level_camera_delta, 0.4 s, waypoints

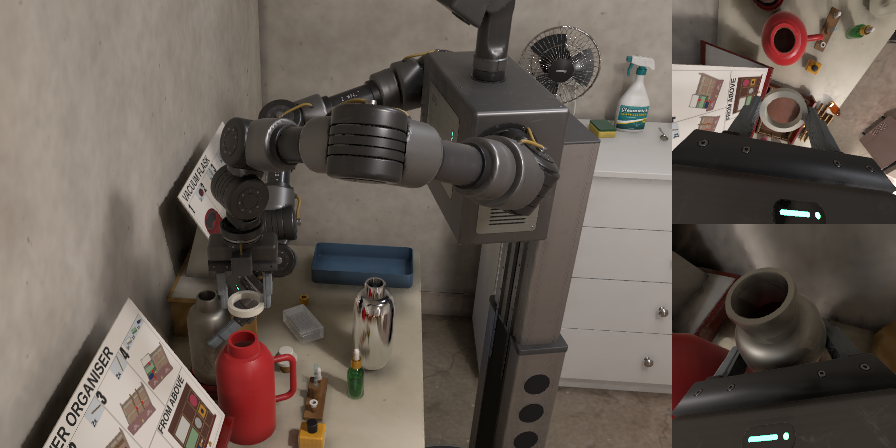R -259 953 1203, -73 57 -38, -46 0 89, 88. L -145 733 1005, 0 100 0, 100 0 4, 61. Base. Camera 1955, 1 50 87, 100 -1 0

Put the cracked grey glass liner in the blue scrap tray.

R499489500500500500494 L500500500500500500494 B500500500
